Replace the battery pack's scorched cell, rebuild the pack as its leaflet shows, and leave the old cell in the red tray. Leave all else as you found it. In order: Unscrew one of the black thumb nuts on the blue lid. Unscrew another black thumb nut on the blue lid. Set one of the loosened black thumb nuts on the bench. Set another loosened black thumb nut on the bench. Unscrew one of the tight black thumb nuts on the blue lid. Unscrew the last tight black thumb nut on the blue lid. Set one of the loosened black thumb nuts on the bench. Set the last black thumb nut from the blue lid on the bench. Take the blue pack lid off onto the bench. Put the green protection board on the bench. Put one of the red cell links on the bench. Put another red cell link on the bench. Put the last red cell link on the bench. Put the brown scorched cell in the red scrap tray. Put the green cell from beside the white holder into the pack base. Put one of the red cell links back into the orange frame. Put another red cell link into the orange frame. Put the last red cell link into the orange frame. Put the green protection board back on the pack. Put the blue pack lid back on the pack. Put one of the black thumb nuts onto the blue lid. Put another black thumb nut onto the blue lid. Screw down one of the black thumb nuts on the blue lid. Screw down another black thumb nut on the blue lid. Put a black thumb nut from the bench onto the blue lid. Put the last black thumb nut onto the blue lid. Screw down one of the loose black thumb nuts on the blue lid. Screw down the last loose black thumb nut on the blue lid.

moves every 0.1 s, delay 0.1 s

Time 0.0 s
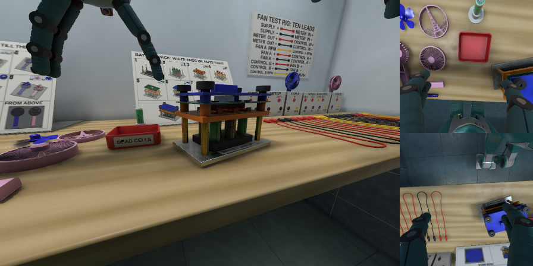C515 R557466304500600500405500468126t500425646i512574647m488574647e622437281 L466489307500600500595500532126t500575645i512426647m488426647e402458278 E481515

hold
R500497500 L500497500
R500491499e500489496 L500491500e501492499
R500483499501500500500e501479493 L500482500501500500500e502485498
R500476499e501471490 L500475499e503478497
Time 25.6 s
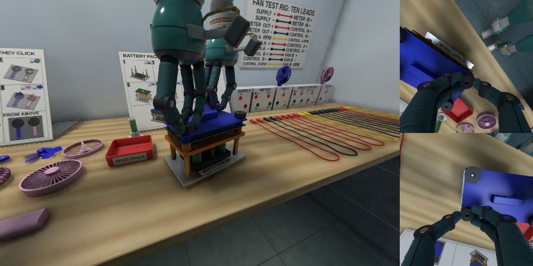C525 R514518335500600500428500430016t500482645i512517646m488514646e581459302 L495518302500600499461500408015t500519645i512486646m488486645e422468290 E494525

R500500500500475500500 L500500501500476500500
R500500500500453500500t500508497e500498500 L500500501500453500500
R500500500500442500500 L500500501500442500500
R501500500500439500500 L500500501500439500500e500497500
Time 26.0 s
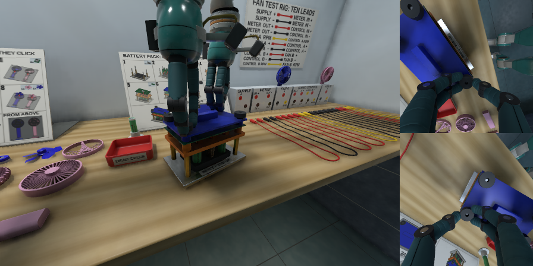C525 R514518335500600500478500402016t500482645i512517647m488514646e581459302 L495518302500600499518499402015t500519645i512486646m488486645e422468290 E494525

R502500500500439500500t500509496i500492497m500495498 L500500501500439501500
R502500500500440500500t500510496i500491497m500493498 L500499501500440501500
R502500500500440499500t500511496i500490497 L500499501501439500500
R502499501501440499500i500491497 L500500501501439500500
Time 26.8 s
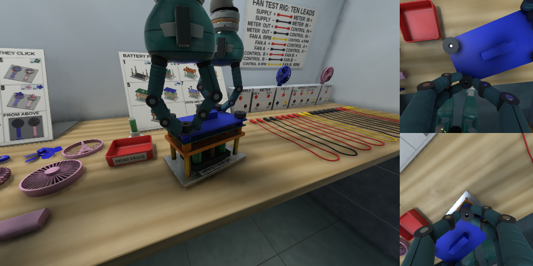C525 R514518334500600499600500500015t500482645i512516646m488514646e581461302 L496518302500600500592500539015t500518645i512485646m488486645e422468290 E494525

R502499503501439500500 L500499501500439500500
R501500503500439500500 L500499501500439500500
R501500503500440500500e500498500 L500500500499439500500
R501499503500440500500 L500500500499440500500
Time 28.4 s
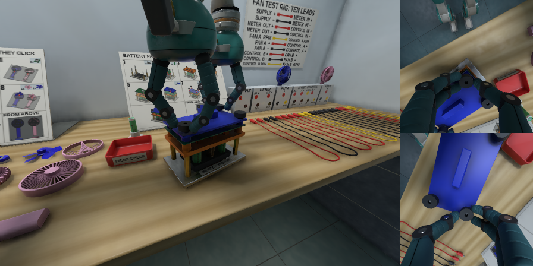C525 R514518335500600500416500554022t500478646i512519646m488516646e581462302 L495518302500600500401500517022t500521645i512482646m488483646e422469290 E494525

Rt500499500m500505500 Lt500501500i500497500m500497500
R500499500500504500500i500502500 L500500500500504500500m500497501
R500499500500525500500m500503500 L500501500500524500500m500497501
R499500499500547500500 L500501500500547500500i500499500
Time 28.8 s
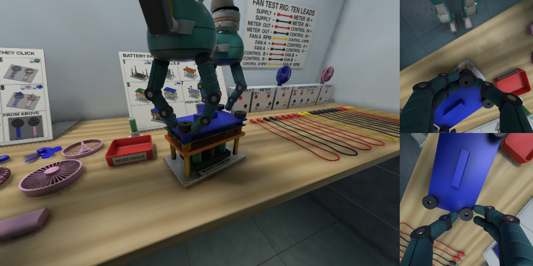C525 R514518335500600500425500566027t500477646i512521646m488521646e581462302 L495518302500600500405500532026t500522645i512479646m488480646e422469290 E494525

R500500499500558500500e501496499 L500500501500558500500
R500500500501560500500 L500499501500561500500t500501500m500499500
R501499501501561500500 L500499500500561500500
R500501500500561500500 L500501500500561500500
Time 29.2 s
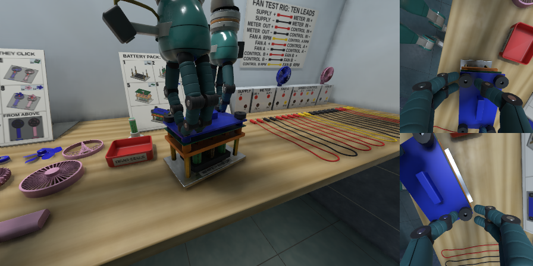C525 R514518335500600500502500600028t500477646i512522646m488522646e581462302 L495518302500600500463500593027t500523645i512479646m488478647e422469290 E494525

R500500500500561500500 L500501500500561500500
R499500499500561500500 L500501500500561500500
R500500499500561500500 L500500500500561500500
R501500500500561500500 L501500500500561500500
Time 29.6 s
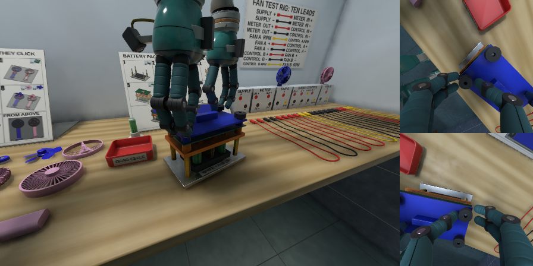C525 R514518335500600500580500560028t500477646i512522646m488522646e581462302 L495518302500600500551500586028t500523645i512479646m488478647e422469290 E494525

R501500501500560500500e501496500 L500500500500560500500
R500500500500560500500 L500500500500560500500
R499500500500561500500 L499500500500561500500
R499499500501561500500 L500500499500561499500
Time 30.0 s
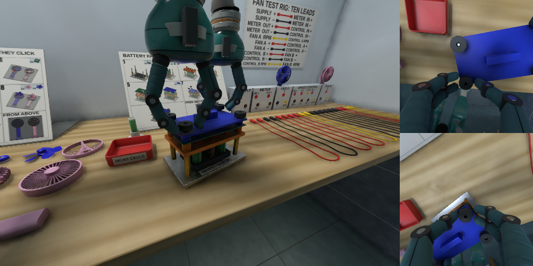C525 R514518335500600500597500476028t500477646i512522646m488522646e581460302 L495518302500600500599500515028t500523645i512479646m488478647e422468290 E494525

R500500500500561500500 L500500499500561499500
R500500500500561500500 L500500500500561500500
R500501500500561500500 L500500500500560500500
R500501500500561500500 L500500500500561500500
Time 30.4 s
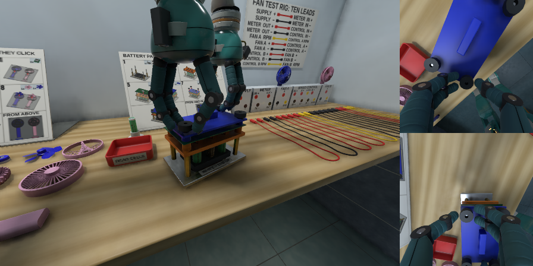C525 R514518335500600500541500409028t500477646i512522646m488522646e581460302 L495518302500600500573500432028t500523645i512479646m488478647e422468290 E494525

R500500500500561500500 L499500500500561500500
R500500500500561500500e499495500 L500500500500561500500
R500500500500560500500 L500500500500561499500
R500500500500560500500 L500500500500561499500
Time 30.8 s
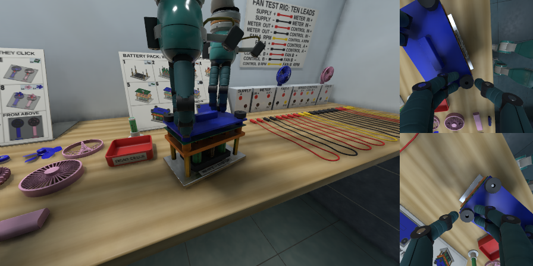C525 R514518335500600500454500411028t500477646i512522646m488522646e581459302 L495518302500600500492500400028t500523645i512479646m488478647e422468290 E494525

R500500500500561500500 L500500500500561500500
R500499500500561500500t500505499i500496500m500497500 L501500500500560500500t500496500i500503500m500504500
R500499500500561500500t500506499i500495500m500496500 L501500500500560500500t500495500i500504500m500505500
R500500500500557500500t500505500 L500500500500557500500m500505500
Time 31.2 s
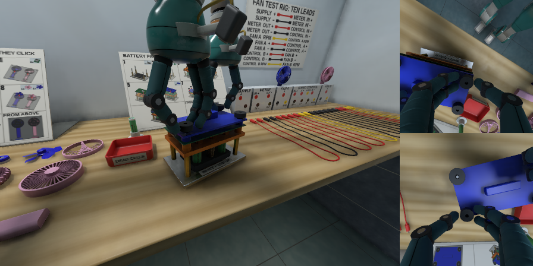C525 R514518335500600500402500482022t500480645i512519646m488520646e581458302 L495518301500600500417500444023t500521645i512481646m488481647e422468290 E494525

R500500500500535500500t500504500i500495500m500496500 L500499500500536500500t500500501i500504500m500505500
R499500500500509501500t500499500i500501500m500496500 L500499501500510500500t500501500i500504500m500504500
R499500500500477501500i500501500m500496501 L500500501500477500500t500497499i500500501m500501500
R500500500500453500500t500506498i500496498m500499499 L500501500500452500500t500491497i500502499m500503498
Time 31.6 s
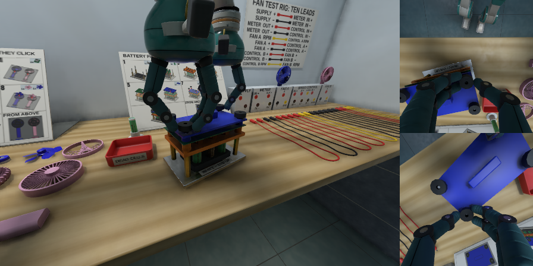C525 R514518335499600500400499498020t500480646i512518647m488516647e581458302 L495518302500600500409500459020t500521646i512484646m488484647e422467290 E494525

R500500500500442499500t500511497i500492498m500496498 L500500500500441500500t500487496i500505498m500507497
R500500500500440500500t500514495i500490497m500494497e499499500 L501500500500440500500t500487495i500507497m500508497
R500500500500439500500m500493497 L501500500500440500500i500508497
R500500500500439500500 L501499501500439500500
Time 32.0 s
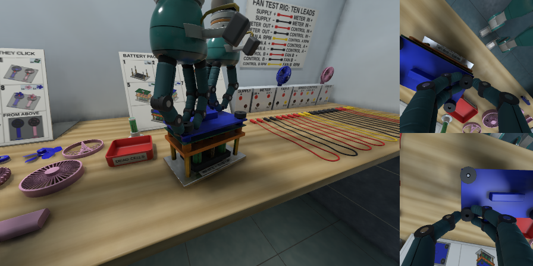C525 R514518335500600500438500422015t500483645i512516646m488515646e581459302 L495519301500600500472500404015t500518645i512485646m488486646e422468290 E494525

R500501499500439500500t500511496i500491497m500493497 L501499501500438500500m500507498
R500501499500439500500 L501499501500439500500
R500500499500439500500m500493498 L500499501500439500500e500496501
R501500500500443500500 L500499501500443500500
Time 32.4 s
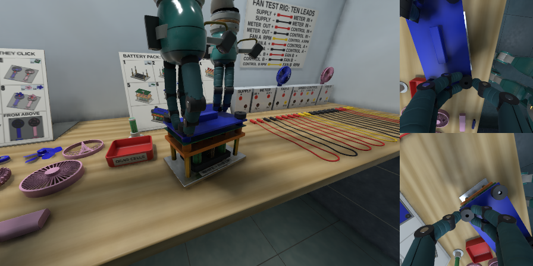C525 R514518335500600500523500403015t500483645i512516646m488515645e581460302 L495518301500600499559499419015t500518645i512485646m488486646e422468290 E494525

R501500500500465500500 L500499501501465500500
R501501500500487499500 L500499501501487501500
hold
R501500500500500500500 L500499502500500500500
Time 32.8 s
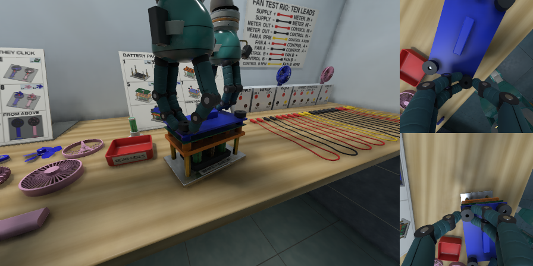C525 R514518335500600500552500415015t500483645i512516646m488515646e581460302 L496518301500600500581500442015t500518645i512485646m488486646e422467290 E494525

R501501500500496500500 L500499502500496500500
R502501500500475500500 L499499501500475500500
R502501500500453500500e501498499 L499499501500453500500
R502501500500442500500 L499499502500442500500
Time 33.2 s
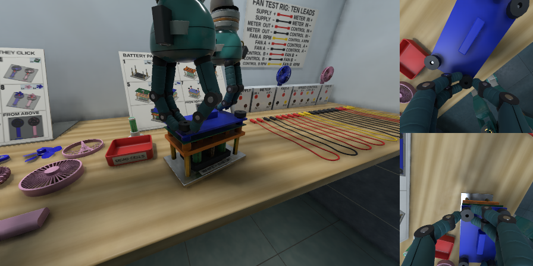C525 R514518335500600500579500439015t500483645i512516646m488514646e581460302 L495518301500600500596500473015t500518645i512485646m488486646e422467290 E494525

R502500501500440500500 L499499502500439500500
R502500501500439500500 L500499501500439500500
R502500501501440500500 L499499501500439501500
R502500501501440500500 L499499501500439501500
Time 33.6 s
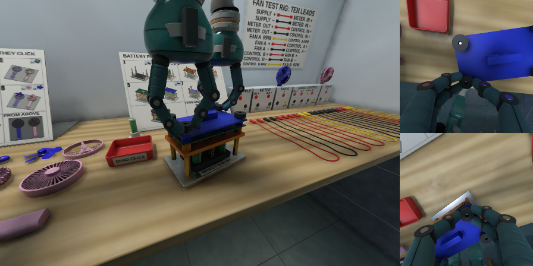C525 R514518334500600500597500523015t500483645i512515646m488514646e581461302 L495518302500600500581500559015t500518645i512485646m488486646e422468290 E494525

R502500502500439500500 L500499500500439500500
R501500502500439500500 L500499501500440500500
R501500502501439500500 L500499501500439500500
R501500502501439500500 L500499500500439500500
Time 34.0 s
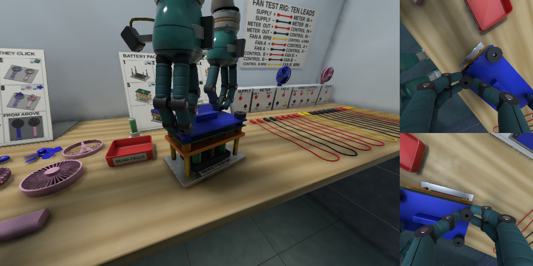C525 R514518334500600500542500591015t500482645i512515646m488514646e582462302 L495518302500600500504500600015t500518645i512485646m488486646e422468290 E494525

R500500502500439500500 L500499500500439500500
R500500502500440500500 L500499500499440500500
R500500502501440500500 L500500500499439500500
R500500501501439500500t500513495m500495498e500497500 L500500499500439500500
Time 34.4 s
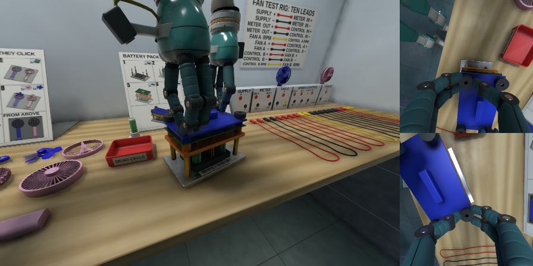C525 R514518335500600500456500590015t500483645i512515646m488514646e581462302 L495518302500600500424501565015t500518645i512485646m488486646e422469290 E494525

R499500502500443500500t500509497i500494498m500496499 L501499499500443501500t500491497i500505498m500506498
R499500501500464500500t500503499i500498499m500499499 L501499499500464500500t500497499i500502499m500502499
R499500501t500499500i500501500m500501500 L501500499500487500500t500501500i500499500m500499500
R499500501500498501500t500498500i500502500m500502500 Lt500502500i500497500m500497500
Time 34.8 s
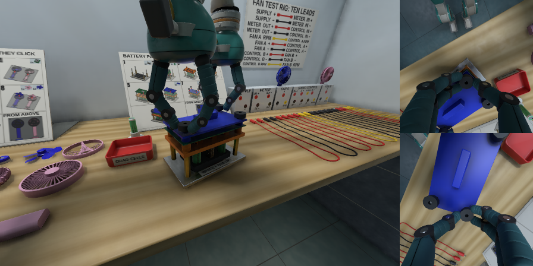C525 R514518335500600500416500554017t500481646i512516646m488515646e581462302 L495518302500600500401500517017t500519645i512485646m488486646e422469290 E494525

Rt500497500i500503500m500504500 Lt500503500i500496500m500496500
R500500500500500500500t500497500i500504500m500504500 L500500500i500496500m500496500
Lt500502499
R500500500m500503500 Lm500498500
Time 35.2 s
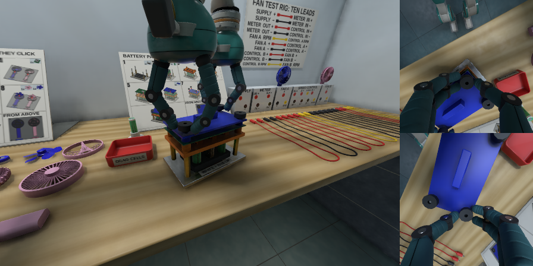C525 R514518335500600500416500554025t500477646i512519646m488519646e581462302 L496518301500600500401500517024t500522645i512481646m488482646e422469290 E494525

R500500500500504500500i500502500 L500500500500504500500t500500499i500498500m500497500
R500500500500525500500m500502501 L500500500500525500500t500500501
R500500500500547500500m500502501 L500500500500547500500t500500501i500498501
R501500500500558500500 L500500501500558500500
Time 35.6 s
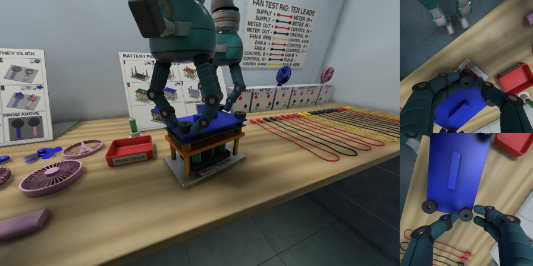C525 R514518335500600500439500579027t500477646i512521646m488521647e581462302 L496518301500600500413500550027t500523645i512479646m488479646e422468290 E494525

R501500500500560500500 L500500501500560500500m500499500
R501500500500560500500 L499500500500560500500
R500500500500561500500 L499500500500560500500
R500500500500560500500 L500499500500560500500
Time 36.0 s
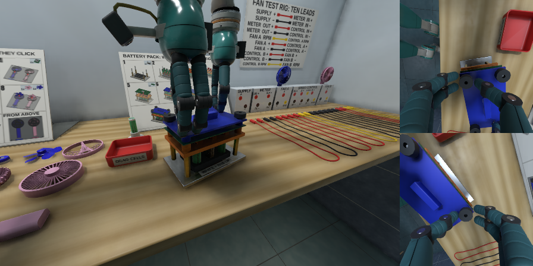C525 R514518335500600500524500597027t500477646i512521646m488522647e581462302 L495518302500600500484500599028t500523646i512478647m488478646e422468290 E494525

R500500500500560500500e500496500 L500499500500561500500
R500500501500560500500 L500500500500561500500
R500500501500560500500 L500501500500560500500
R499500500500560500500 L501500500500560500500
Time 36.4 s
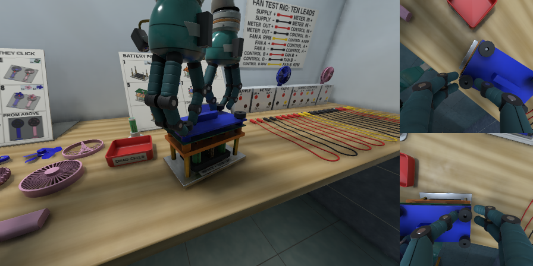C525 R514518335500600500590500543028t500477646i512521646m488522647e581461302 L495518302500600500567500574028t500523646i512478647m488478646e422468290 E494525

R499500500500560500500 L501500500500560499500
R500500499500560500500 L500500500500560499500
R500501500500561500500 L500501501500560500500
R500500500500561500500 L500501501500560500500
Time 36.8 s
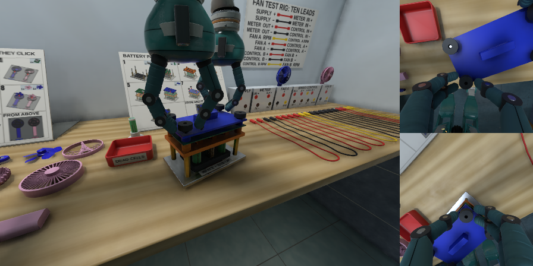C525 R514518335500600500590500456028t500477646i512521646m488522647e582461302 L496518302500600500600500495028t500523646i512478647m488478646e422468290 E494525

R499500500500560500500e499495500 L500500500500561500500
R500500500500560500500 L500499500500560500500
R500500499500560500500t500505500i500497501m500496500 L500500500500560500500t500495500i500505500m500504500
R500500499500560500500t500506500i500496501m500495500 L501501499500560499500i500506500
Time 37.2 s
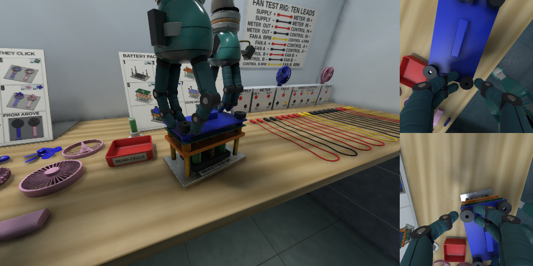C525 R514518335500600500522500403026t500478646i512521646m488521647e582460302 L496518302500600500558500419026t500522646i512479647m488479646e422468290 E494525

R501499500500556500500t500506500i500496500m500495500 L501500499500556499500t500495500i500506500m500504500
R501499500500535500500t500501500i500494500m500495500 L499500500500535500500t500501500i500505500m500504501
R500500500499509500500t500504498i500498499m500498499 L499500500500509500500t500501500m500504501
R500500500499477500500t500509497i500495498m500495498 L499500500500477500500t500496498i500502499m500501499
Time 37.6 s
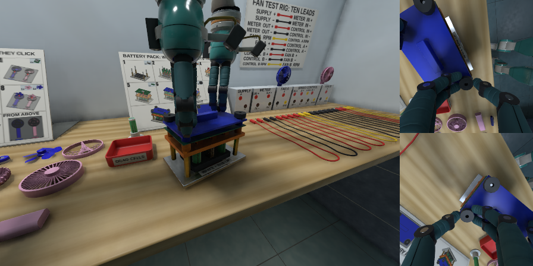C525 R514518335500600500471500404019t500480646i512517647m488517647e582459302 L496518302500600500510500401020t500521646i512485647m488483647e422468290 E494525

R499500501500453500500t500512495i500494497m500493497 L499499500500453500500t500490497i500504498m500503498
R499499500500442500500t500509497i500495498m500495498 L499499500500442501500t500489496i500505497m500505497
R499499500500440500500t500510497i500494498m500493498 L500500500500440501500t500489497i500506498m500506498
R500499500500440500500t500511496i500493498 L500500500500440500500i500507498m500507498
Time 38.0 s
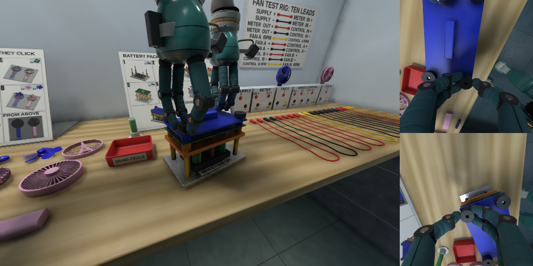C525 R514518335500600499547499412017t500482646i512516646m488516646e581460302 L496518301500600500577500436016t500518645i512486646m488484646e422468290 E494525

R500499500501440500500t500512495i500492497m500492497 L500499500500440500500t500488496
R500499500501440500500t500513495m500491497 L499499500500440500500i500508497
R501500500500439500500 L500500499500439500500
R501500500500440500500e501498500 L499500499500439500500
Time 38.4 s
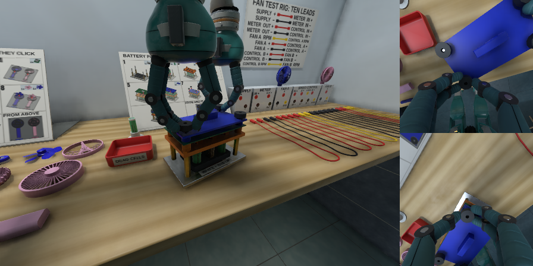C525 R514518335500600500598500481016t500482646i512516646m488516646e581461302 L496518302500600500598500520015t500517645i512486646m488484646e422468290 E494525

R501499500500441500500 L499500499500440501500e500497500
R501499501500440500500 L500500499499440501500
R502499501500440500500 L500500499499440500500
R502500501501440500500 L500500499500440500500
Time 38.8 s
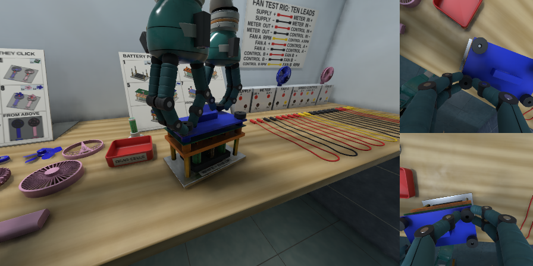C525 R514518335500600499577500564016t500482646i512515646m488516646e581461302 L495518302500600500546500589015t500517646i512486646m488484646e422468290 E494525

R502500501501440500500 L501499500500440500500
R502499501500440500500 L502499500500440500500
R502499502500440500500 L502500500500440500500
R501500502500441500500 L502500500500441500500
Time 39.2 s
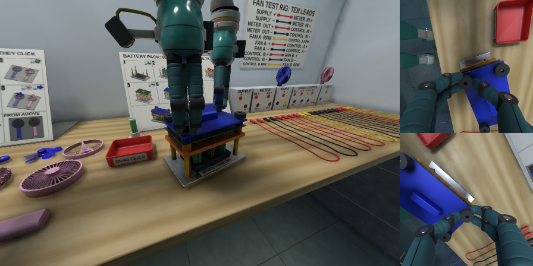C525 R514518334500600500498500600016t500482646i512515646m488516646e581462302 L495518302500600500459500591015t500517645i512486646m488484646e422468290 E494525

R501500502500441500500 L501499500500440500500
R501500502500440500500 L501499500500439500500
R501499502500444500500 L501499500500444500500
R500498502500464500500 L501498501500465500500
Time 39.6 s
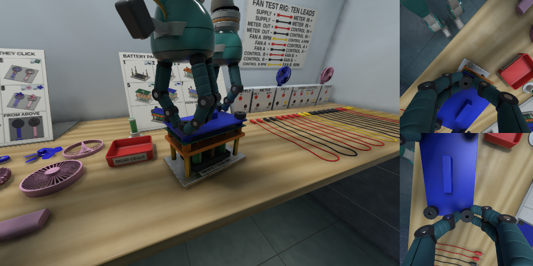C525 R514518334500600500422501563016t500482646i512516646m488516646e581462302 L495518302500600500404500528015t500517645i512486646m488484646e422469290 E494525

R500497502 L501497501500487499500
R500497502501498501500
Lt500490496i500507498m500506498
Lt500489495i500508497m500507497
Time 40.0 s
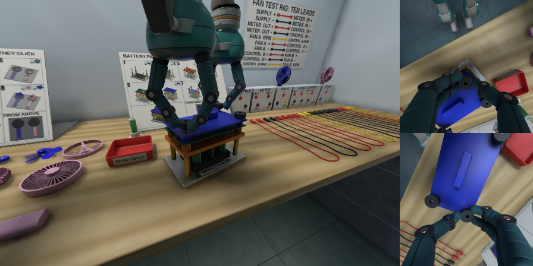C525 R514517335500600500415500553016t500482646i512516646m488516646e582462302 L495517302500600500401500516015t500517645i512486646m488484646e422469290 E494525

R500499502500501500500
hold
Lt500489496
R500498501 L501498501
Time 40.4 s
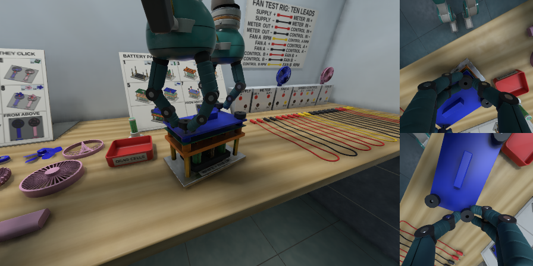C525 R514517335500600500415500553016t500482646i512516646m488516646e581462302 L495517302500600500401500517015t500517645i512486646m488484646e422469290 E494525

R501488501500502500500 L500488501500501500500
R503478501500507500500 L498480501500505500500
R510482494500522500500 L489483500500519500500t500491497i500507498m500505499
R518491487500537500500e521491493 L480491498500534500500t500493498i500505498m500504499
